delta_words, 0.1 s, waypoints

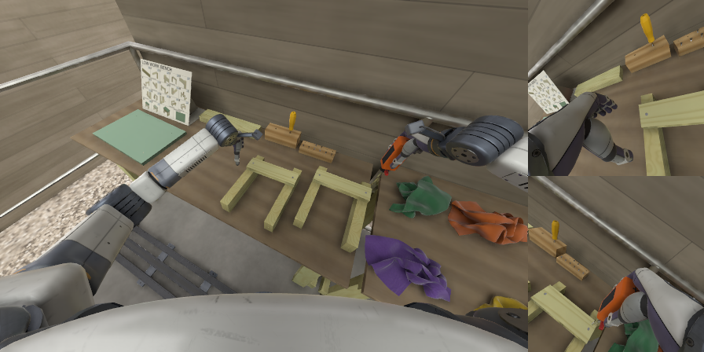R 403 395 390, -10 98 17, 31 -13 94, 39, tips 10 14 128, 20 69 129, 3 67 124, -10 42 58, -22 41 53. L -103 519 523, 0 100 0, -4 0 -100, 83, tips 15 2 124, 21 -96 125, 4 -96 125, -12 -96 122, -27 -95 107. Base. Head 0 52. Camera 686, 0 79 62, 100 0 0

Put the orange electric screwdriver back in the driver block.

R left 1 up 34 away 1 ccw 1 close 15t501522499i501493499m501486494r500500500l500500500 L left 1 ccw 1 open 1t500500500i501500500m500500500r500500500l500498498 B500501500 E499500
